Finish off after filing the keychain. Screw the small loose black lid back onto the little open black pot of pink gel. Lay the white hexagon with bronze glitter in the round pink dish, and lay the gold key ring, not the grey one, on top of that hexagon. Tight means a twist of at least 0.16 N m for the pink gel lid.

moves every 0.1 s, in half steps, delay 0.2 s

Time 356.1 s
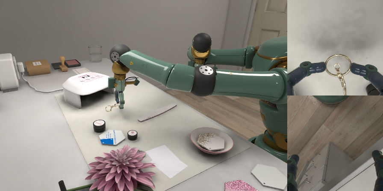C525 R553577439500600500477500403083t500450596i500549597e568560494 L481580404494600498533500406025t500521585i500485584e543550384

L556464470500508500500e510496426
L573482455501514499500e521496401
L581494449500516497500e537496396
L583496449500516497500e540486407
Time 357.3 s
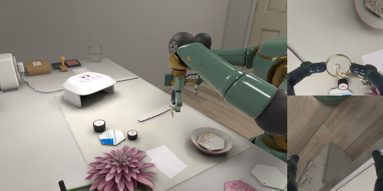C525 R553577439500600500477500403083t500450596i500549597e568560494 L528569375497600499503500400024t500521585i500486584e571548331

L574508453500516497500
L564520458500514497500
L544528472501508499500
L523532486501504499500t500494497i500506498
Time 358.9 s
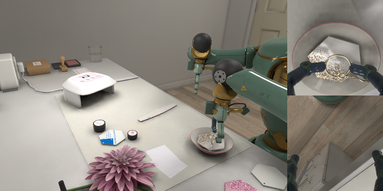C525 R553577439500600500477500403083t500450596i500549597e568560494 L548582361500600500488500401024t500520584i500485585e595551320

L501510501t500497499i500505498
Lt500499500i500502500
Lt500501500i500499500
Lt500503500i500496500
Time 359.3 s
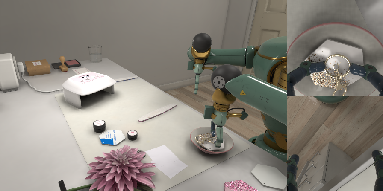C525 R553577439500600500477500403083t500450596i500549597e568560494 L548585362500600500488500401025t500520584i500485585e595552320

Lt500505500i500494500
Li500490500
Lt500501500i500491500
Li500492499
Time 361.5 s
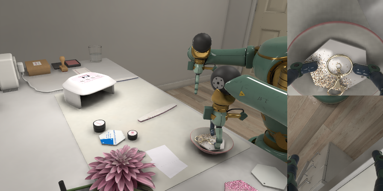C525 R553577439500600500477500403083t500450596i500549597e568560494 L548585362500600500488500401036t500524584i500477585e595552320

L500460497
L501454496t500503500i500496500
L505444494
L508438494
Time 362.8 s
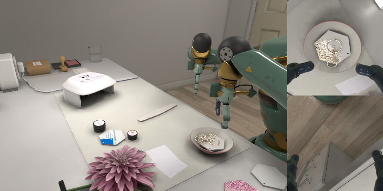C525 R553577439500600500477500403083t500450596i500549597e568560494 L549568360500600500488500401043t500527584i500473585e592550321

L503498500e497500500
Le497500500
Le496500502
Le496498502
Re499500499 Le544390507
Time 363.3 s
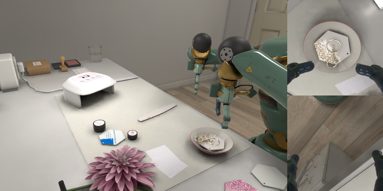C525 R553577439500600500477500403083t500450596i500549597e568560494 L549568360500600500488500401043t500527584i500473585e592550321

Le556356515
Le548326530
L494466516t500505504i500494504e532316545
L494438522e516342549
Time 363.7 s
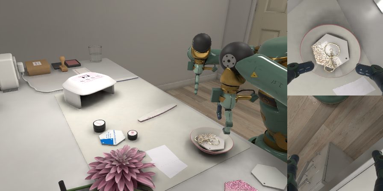C525 R553577439500600500477500403083t500450596i500549597e568560494 L550571358501600504492504400043t500527584i500473585e598547320

L498422520t500505503i500493505e505392542
L507442507t500505503
L511466494t500504503
L505484497
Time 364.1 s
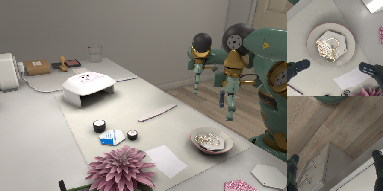C525 R553577439500600500477500403083t500450596i500549597e568560494 L550560359500600499488499401054t500532588i500467589e604521326

L503494500
hold
hold
hold
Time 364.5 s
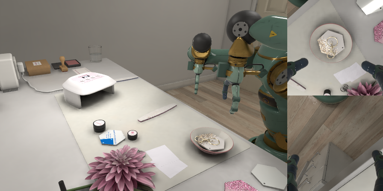C525 R553577439500600500477500403083t500450596i500549597e568560494 L551556358500600500488500401060t500536591i500465590e606521327

hold
hold
hold
hold
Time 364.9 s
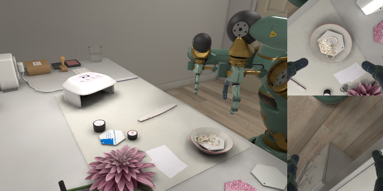C525 R553577439500600500477500403083t500450596i500549597e568560494 L551556358500600500488500401060t500536591i500465590e606521327

hold
hold
hold
hold
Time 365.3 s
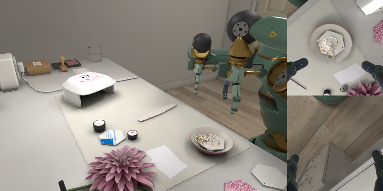C525 R553577439500600500477500403083t500450596i500549597e568560494 L551556358500600500488500401060t500536591i500465590e606521327

done
